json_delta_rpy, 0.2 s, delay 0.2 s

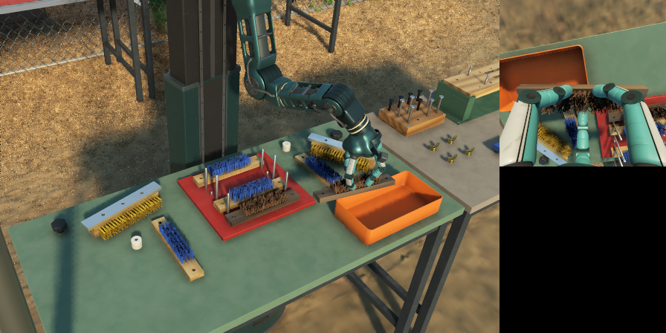R 499 48 164, 11 -5 -99, -76 -65 -6, 44, tips 0 -27 151, 23 13 151, -31 18 153. Base. Camera 1107 -923 1044, -58 54 -61, 66 75 4

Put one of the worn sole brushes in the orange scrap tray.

{"arm": {"position": {"x": 26.8, "y": 36.9, "z": -14.8}, "rotation": {"roll": -0.2, "pitch": -1.3, "yaw": 3.4}, "grip": 0.20}}
